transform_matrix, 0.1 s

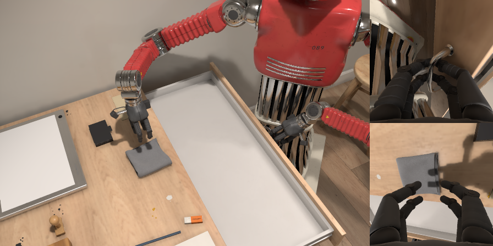R 477 -473 717, 13 13 -98, -69 -70 -18, 38, tips 18 -27 147, 18 27 147, -18 27 146, -18 -27 146. L 210 -11 537, 17 -56 -81, 59 -60 54, 0, tips 19 8 145, 18 -1 144, -18 -6 147, -18 3 145. Camera 1215 30 1793, -59 -26 -76, -35 93 -4
right matrix: 0.713 -0.690 0.126 0.477 -0.702 -0.701 0.127 -0.473 0.000 -0.179 -0.984 0.717; gripper: 0.038; thumb: 0.018 -0.027 0.147; index: 0.018 0.027 0.147; middle: -0.018 0.027 0.146; ring: -0.018 -0.027 0.146
left matrix: 0.788 0.593 0.166 0.210 0.570 -0.599 -0.563 -0.011 -0.234 0.538 -0.809 0.537; gripper: 0.000; thumb: 0.019 0.008 0.145; index: 0.018 -0.001 0.144; middle: -0.018 -0.006 0.147; ring: -0.018 0.003 0.145

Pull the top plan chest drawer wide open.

right matrix: 0.712 -0.690 0.126 0.477 -0.702 -0.701 0.127 -0.473 0.000 -0.179 -0.984 0.716; thumb: 0.018 -0.028 0.147; index: 0.018 0.028 0.147; middle: -0.018 0.027 0.147; ring: -0.018 -0.028 0.147
left matrix: 0.788 0.596 0.154 0.199 0.565 -0.602 -0.564 0.000 -0.243 0.531 -0.811 0.538; thumb: 0.019 -0.018 0.129; index: 0.018 0.031 0.120; middle: -0.018 0.033 0.118; ring: -0.018 -0.033 0.117
